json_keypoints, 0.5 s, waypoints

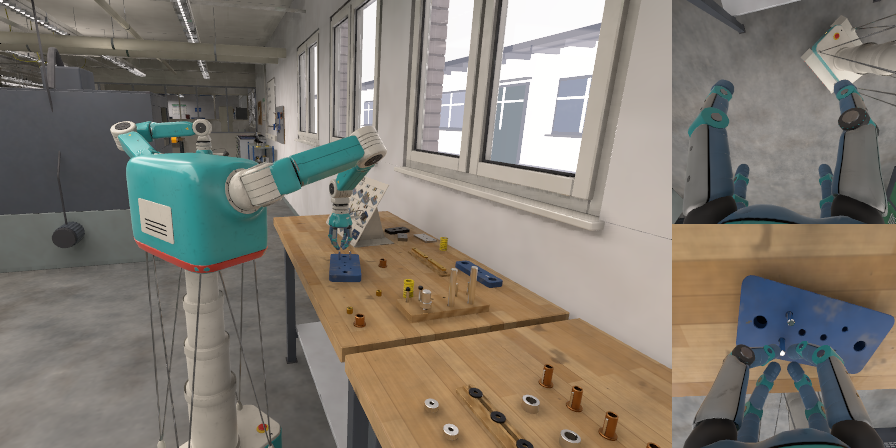R 442 -212 80, -1 -1 -100, -99 -16 1, 16, tips 0 -15 123, 14 0 123, 0 15 123, -15 0 123. L 291 400 277, 0 0 -100, 0 -100 0, 126, tips 0 73 123, 73 0 123, 0 -73 123, -73 0 123. Base. Camera -614 -1068 529, 74 62 -26, 64 -77 1
{"right": {"points": [443.7, -210.0, 199.7, 459.9, -208.9, 79.4, 424.5, -214.6, 79.9], "thumb": [0.0, -14.7, 123.4], "index": [14.3, 0.0, 122.7], "middle": [0.0, 14.6, 123.2], "ring": [-14.5, 0.0, 123.0]}, "left": {"points": [290.9, 400.3, 397.5, 290.7, 327.2, 277.5, 290.7, 473.3, 277.4], "thumb": [0.0, 72.7, 123.1], "index": [72.8, 0.0, 123.1], "middle": [0.0, -72.8, 123.1], "ring": [-72.8, 0.0, 123.1]}, "base": [0.0, 0.0, 0.000]}

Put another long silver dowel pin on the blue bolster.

{"right": {"points": [402.7, -384.1, 219.3, 420.0, -392.1, 99.1, 382.5, -378.0, 99.5], "thumb": [0.0, -17.2, 123.4], "index": [17.0, 0.0, 122.7], "middle": [0.0, 16.4, 123.2], "ring": [-17.2, 0.0, 123.0]}, "left": {"points": [290.5, 400.2, 397.6, 290.3, 327.1, 277.6, 290.3, 473.2, 277.6]}}
